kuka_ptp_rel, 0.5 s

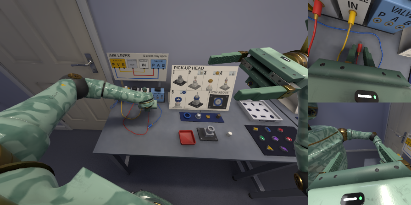R joints 61 21 -22 103 -84 100 -75, 395 -45 452, -43 90 -7, 89 44 11, 110. L joints 85 37 -109 92 -157 73 75, 584 237 33, 49 16 -86, 33 -94 1, 22. Torso joints 312. Base. Camera 151 30 569, 65 25 -71, 36 -93 0

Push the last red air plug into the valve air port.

R: PTP_REL {A1 0.01, A2 -0.02, A3 0.00, A4 0.07, A5 -0.02, A6 -0.04, A7 0.08}
L: PTP_REL {A1 -1.44, A2 -0.53, A3 0.11, A4 -1.22, A5 -0.80, A6 -0.95, A7 0.69}
